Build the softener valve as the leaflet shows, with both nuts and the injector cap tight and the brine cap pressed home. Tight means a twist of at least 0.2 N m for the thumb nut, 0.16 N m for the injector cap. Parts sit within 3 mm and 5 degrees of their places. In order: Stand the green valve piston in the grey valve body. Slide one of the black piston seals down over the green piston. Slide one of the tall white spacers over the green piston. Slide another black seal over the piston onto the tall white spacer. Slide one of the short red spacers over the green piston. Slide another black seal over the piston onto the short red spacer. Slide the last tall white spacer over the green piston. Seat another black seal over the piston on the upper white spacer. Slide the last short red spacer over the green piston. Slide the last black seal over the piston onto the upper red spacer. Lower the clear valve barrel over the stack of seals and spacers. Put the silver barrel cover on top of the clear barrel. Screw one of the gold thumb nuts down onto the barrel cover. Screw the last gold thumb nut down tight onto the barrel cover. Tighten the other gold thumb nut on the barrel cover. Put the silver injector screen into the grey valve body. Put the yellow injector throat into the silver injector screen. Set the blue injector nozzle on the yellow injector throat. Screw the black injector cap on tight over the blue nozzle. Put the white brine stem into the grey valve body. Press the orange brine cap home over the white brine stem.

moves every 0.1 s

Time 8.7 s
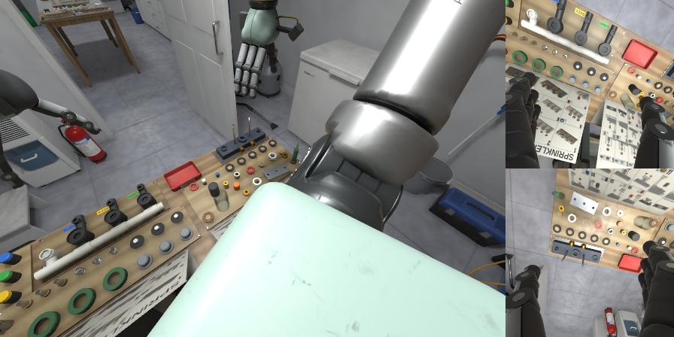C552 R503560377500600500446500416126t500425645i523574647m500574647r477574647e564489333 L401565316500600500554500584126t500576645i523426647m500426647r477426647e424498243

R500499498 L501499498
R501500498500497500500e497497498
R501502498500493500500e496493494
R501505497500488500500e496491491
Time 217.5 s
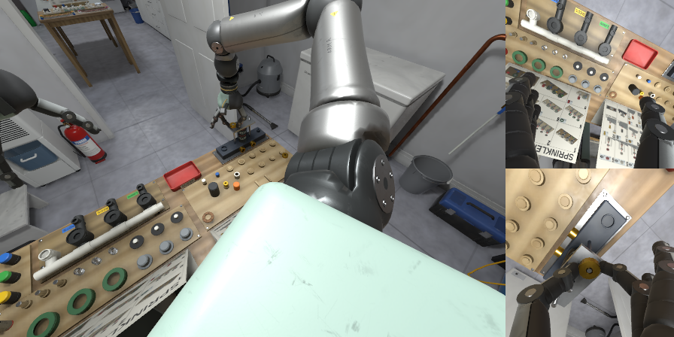C552 R478621405500600500402500521021t500479644i523583643m500518646r477578645e537524367 L401565316500600500554500584126t500576645i523426647m500426647r477426647e424498243

R500498498500539500500e496499501
R500498498500539500500
R500498497500538500500
R500498497500539501500e497499500
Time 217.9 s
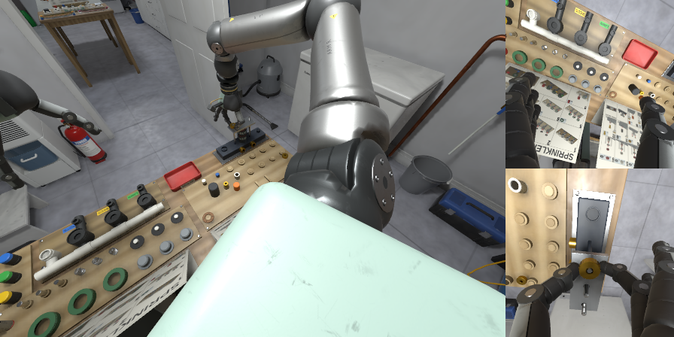C552 R478622405500600500430500572021t500480644i523583643m500518646r477578645e538525368 L401566316500600500554500584126t500576645i523426647m500426647r477426647e424498243

R500498498500539501500
R500497498500538500500
R499497498500531500500
R499497498500522500500
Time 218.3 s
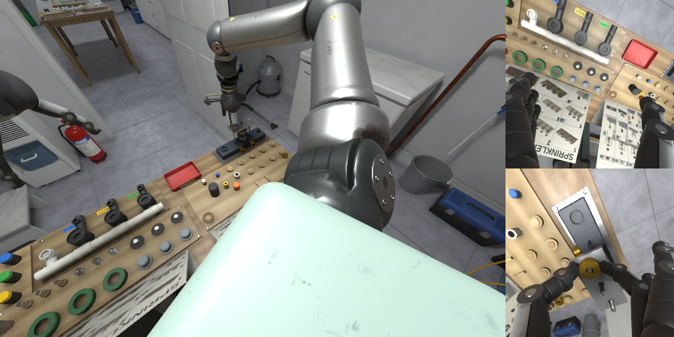C552 R478621405500600500473500596021t500480644i523583643m500518646r477578645e538525368 L401566316500600500554500584126t500576645i523426647m500426647r477426647e424498243

R499497498500512500500
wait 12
Rt500508498m500486495
Rt500504499m500494498
Rt500499500m500501500
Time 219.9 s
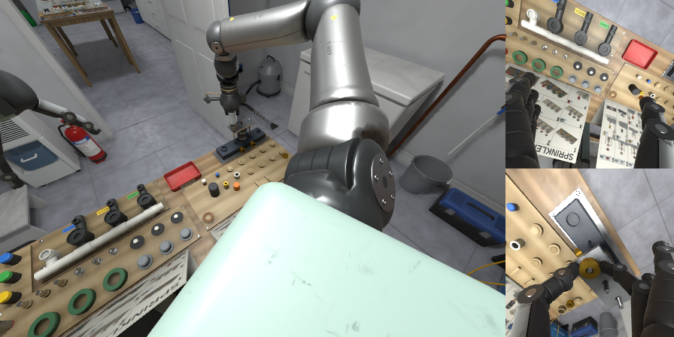C552 R478621405500600500488500599022t500479645i523583643m500519647r477578645e537526368 L401566316500600500554500584126t500576645i523426647m500426647r477426647e424498243

hold
Rt500499500
Rt500499500m500500499
Rt500497500m500502500
Rt500495500m500504500
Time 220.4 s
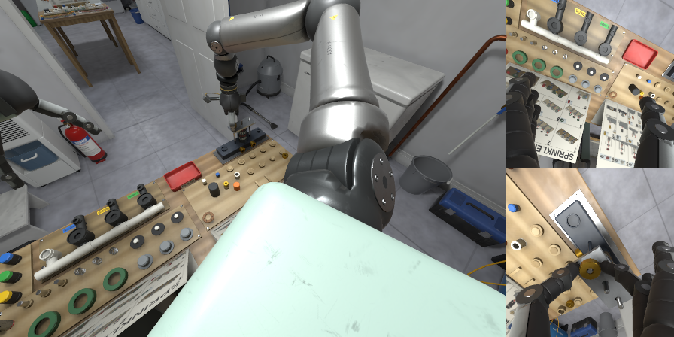C552 R477621405500600500488500599025t500478645i523583643m500521646r477578645e538526368 L401566316500600500554500584126t500576645i523426647m500426647r477426647e424498243

Rt500497500m500503500
Ri500508495m500503500r500510495
Ri500511493m500501500r500514492
R501495498t500499500i500515490r500519488
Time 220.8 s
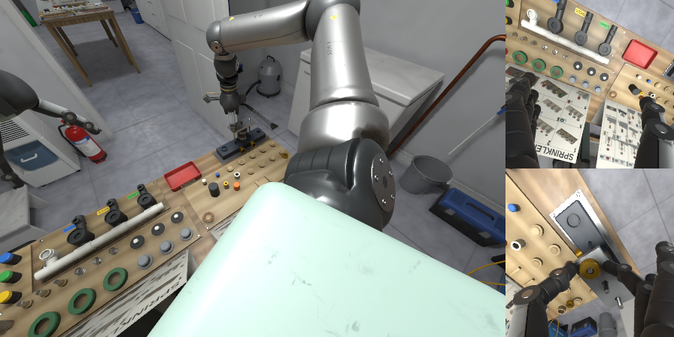C552 R477621405500600500488500599032t500475645i523588640m500524647r477585642e538526368 L401566316500600500554500584126t500576645i523426647m500426647r477426647e424498243

R502491498500499500500i500511492r500516489
R502492498500491500500i500509493r500512491
R501496498500480500500
R501499498500466500500i500504496
